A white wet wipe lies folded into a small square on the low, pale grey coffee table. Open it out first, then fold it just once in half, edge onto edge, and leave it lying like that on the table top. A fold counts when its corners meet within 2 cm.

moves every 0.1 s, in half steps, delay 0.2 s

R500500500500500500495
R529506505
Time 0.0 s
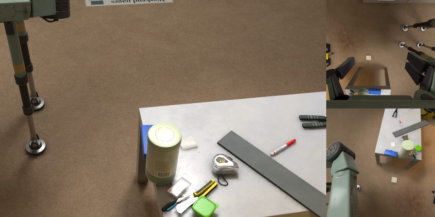C545 R362753523500600500481500598120e427718580

R574514512498498501490
R606520518
R612520518497498499492
R610522517497498499500
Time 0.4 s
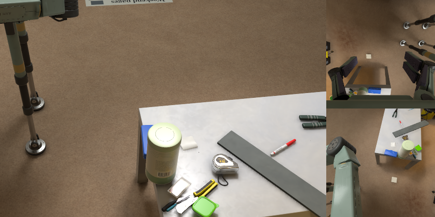C545 R375755525500600499480501598109e438719585

R612524518497496499492
R610524519
R610524519499498498492
R608526517499498498500
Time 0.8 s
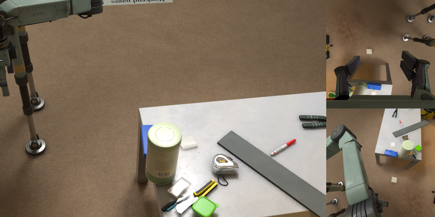C545 R396759528500600496478504598099e452721593

R605526516499498498492
R603526515497498499500
R607528516497496499492
R605530516
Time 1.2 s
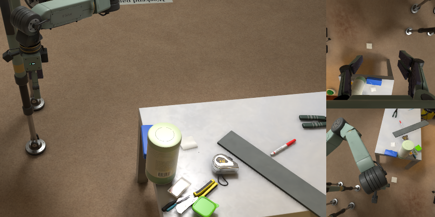C545 R421765532501600495477505597087e468726608

R603530517499498498492
R603530515497498499500
R602530513497496499492e532530548
R603530515497496499500e528532545
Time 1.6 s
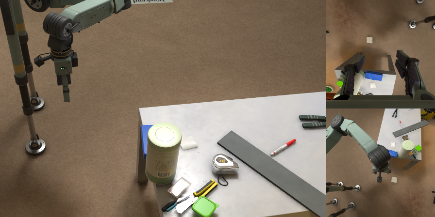C545 R443772535501600493475507597076e477732620

R601530516497498499492
R598530514497498497500
R600534514497498497492
R598534513497498499500
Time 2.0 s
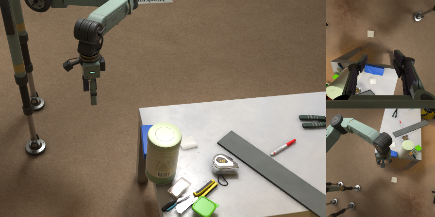C545 R461777538502600492474509596065e481737627

R593532512497496499492
R598532513
R596532513497498497492
R593534512497498499500
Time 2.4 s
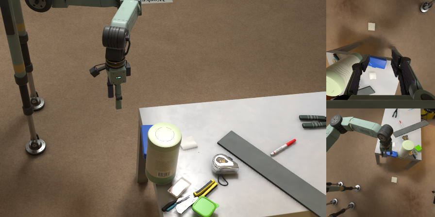C545 R485785540503599490472511595054e485742635

R596534513497496499493
R592532510497498499500
R592534510497498497494
R585540506497498497500
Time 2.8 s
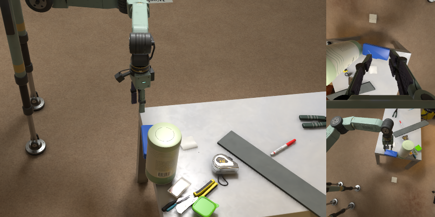C545 R504792543503599488470512595044e486746638

R574546500497498497495
R569554491497496497500
R566556488497496499496
R567560487496498499500
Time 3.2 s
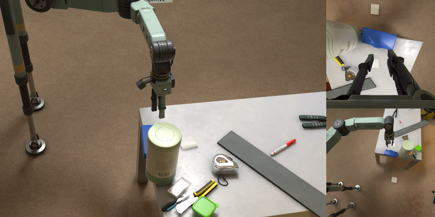C545 R519800544504599487469514594035e486750637

R565562486497498497496
R562562485497498497500
R564562482497498497500
R547546488
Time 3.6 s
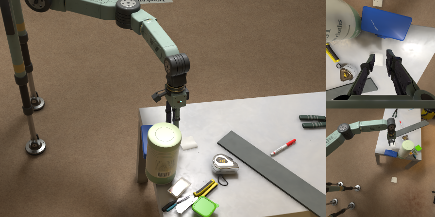C545 R535814541505599485467516593028e483758626

R521520493
R505504496499498498500
hold
R499500498499500498493
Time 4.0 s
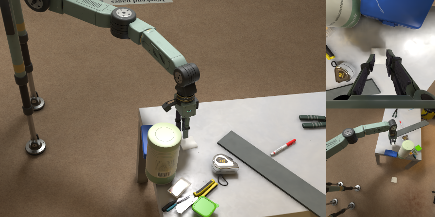C545 R541821539505599484467517593028e480760619

R502500499
R504504499
R506508500498500501500
R508510499
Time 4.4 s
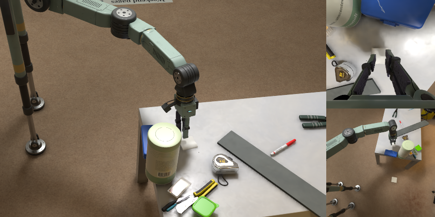C545 R542821539506598484467517593021e480761619

R508510499497500499500
R506508498497500499493
R507508502
R506510500497500499500
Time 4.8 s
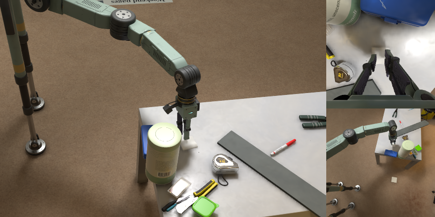C545 R543823539506598482467519592020e480762618

R506510498
R506512500497500499500
R502512499
R501512502
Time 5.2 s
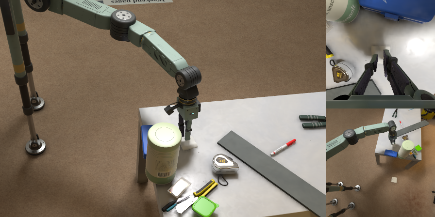C545 R544825539507598481467520592014e480763618

R500512500
R500512500
R500512500
R500510500
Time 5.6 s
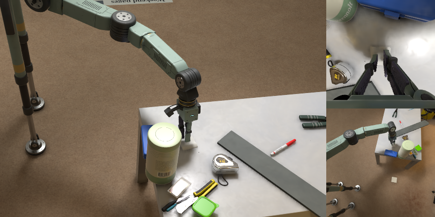C545 R545828539507598480467521592014e480764619

R500512500
R500512500
R500512500
R500510500
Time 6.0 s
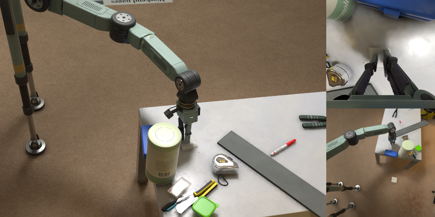C545 R545830539507598480467521592014e480765618

R500500500
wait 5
R500502500
R499502503
R490502518
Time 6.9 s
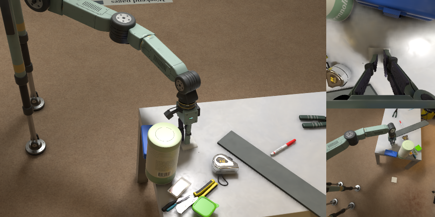C545 R545830539507598480467521592014e480766618

R482502538
R476502553
R475500551501500502507
R484488533510500505500
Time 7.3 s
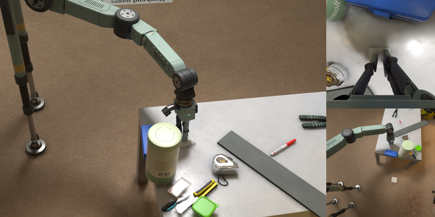C545 R542830544508598480467521592014e483766627

R493476515518500509512
R489474506522498509500
R484482510522498509500
R487494507
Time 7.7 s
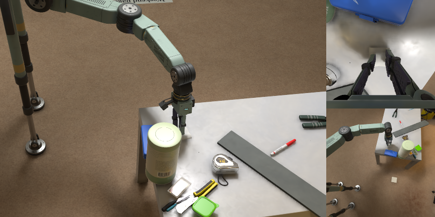C545 R539827551504599490466510593028e485763630

R497498503505500502500
R501498502
hold
R500500500
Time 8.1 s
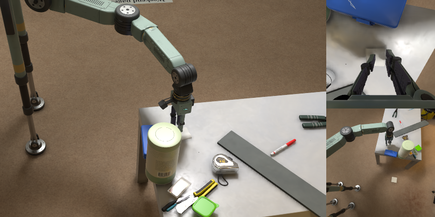C545 R537826551501600497465503594028e483762627

R503506501
R503510501
R503512503
R503510503
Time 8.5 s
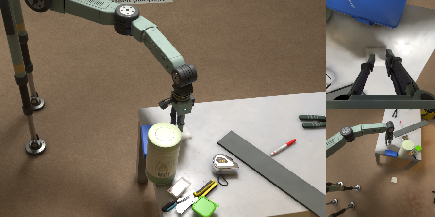C545 R537827552501600497465503594028e483762627

R503510503
R503512501500502500500
R503512501
R502512499
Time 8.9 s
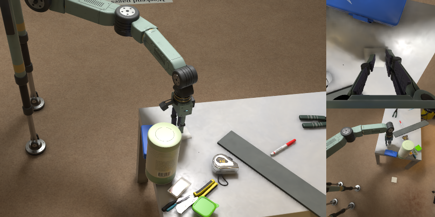C545 R538829552501600497466503594028e483763626

R500512500
R500512500
R501510502
R500500500
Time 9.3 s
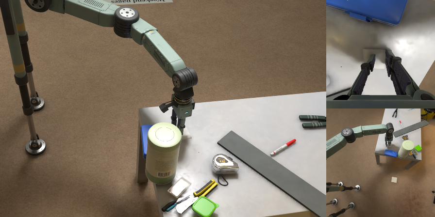C545 R538831552501600496466504594028e483764626

hold
hold
hold
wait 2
R500504500
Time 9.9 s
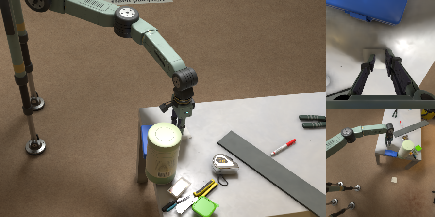C545 R538831552501600497466504594028e483764626

R500506500500500500493
hold
R501506502
R499506503
R499506503502500499492
hold
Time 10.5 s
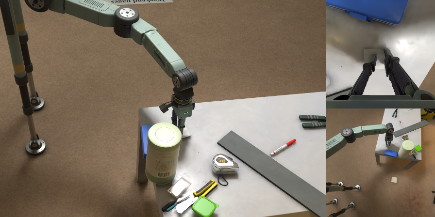C545 R538831552501600496466504594021e483764626

hold
hold
hold
hold
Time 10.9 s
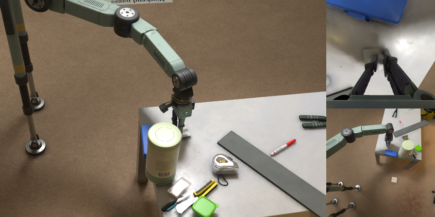C545 R538831552501600497466504594014e483764626

R500506500500500500493
R500506500500500500493
R500506500500500500493
R499504498500500500495
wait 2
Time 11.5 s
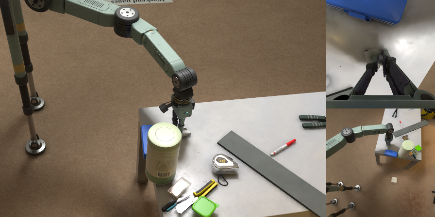C545 R538831552502600497466504594009e483764626

R498508501
hold
hold
R501486491505500502490
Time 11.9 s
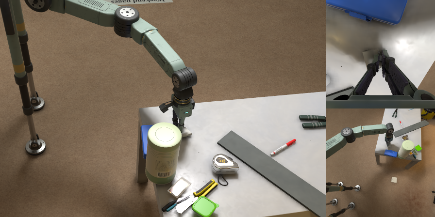C545 R538831552502600496466504594006e483764627

R505460485508500504500
R505432483
R503418490
R501420496
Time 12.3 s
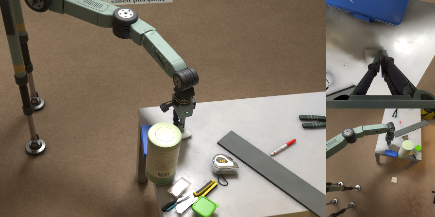C545 R539827551500600499466501594002e481762621

R501436496
R501466497489502498500
R498490501475506494500
R494500508468508492500
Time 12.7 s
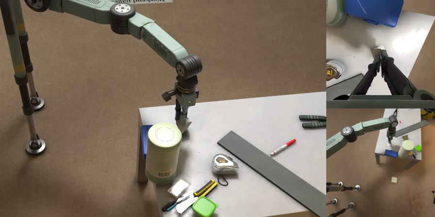C545 R539811549501600499466501594002e481754620

R488500508466508493500
R486500513466508493500
R485502518466508493500
R480502522466508493500
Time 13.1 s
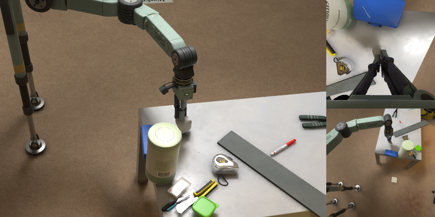C545 R538810550506597477472524593002e488758645

R476502523466508493500
R474502528468508492500
R471504531468508492500
R468504535468508492500
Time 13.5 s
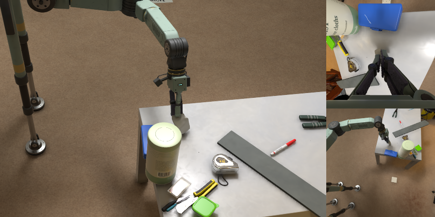C545 R533811555510588454479547586002e487766667

R468504535468508492500
R480502522479506495500
hold
hold
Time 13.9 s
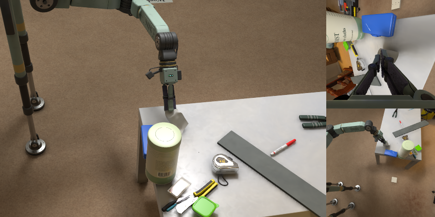C545 R528811561512577437486564575002e483776681

R500502500
hold
hold
hold
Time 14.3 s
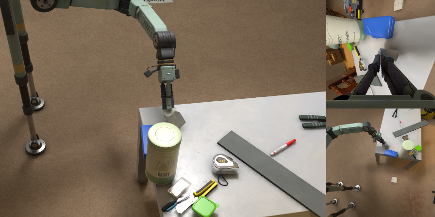C545 R527811562512574434488567573002e482778684

hold
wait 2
R509508514507508502500
R519518531516518503500
R529518547520526504500
